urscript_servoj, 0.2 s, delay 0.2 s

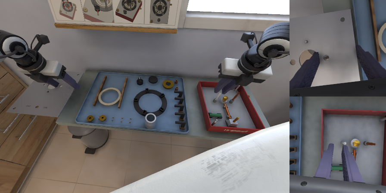R joints 20 103 -30 129 -101 68 -111, 361 -442 115, 23 -14 -96, -52 -85 0, 20. L joints 90 31 -98 73 -93 65 -163, 632 169 89, 28 -13 -95, -43 -90 0, 81. Torso joints 335. Base. Head -20 52. Camera 141 -26 517, 58 -21 -79, -34 -94 0
servoj([0.3436, 1.8035, -0.5274, 2.2457, -1.7694, 1.1843, -1.9420]) # right
rq_move(216) # right
servoj([1.5707, 0.5496, -1.7143, 1.2791, -1.6228, 1.1332, -2.8378]) # left
rq_move(93) # left
set_torso([0.335])
set_base([0.000, 0.000, 0.0000])
set_head([-0.3499, 0.9060])

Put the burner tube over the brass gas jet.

servoj([0.3789, 1.3905, -0.3259, 2.2778, -1.8816, 1.7064, -1.6002]) # right
rq_move(131) # right
servoj([1.5754, 0.5483, -1.7168, 1.2832, -1.6275, 1.1387, -2.8325]) # left
rq_move(113) # left
set_base([0.000, 0.000, -0.0001])
set_head([-0.3492, 0.9043])
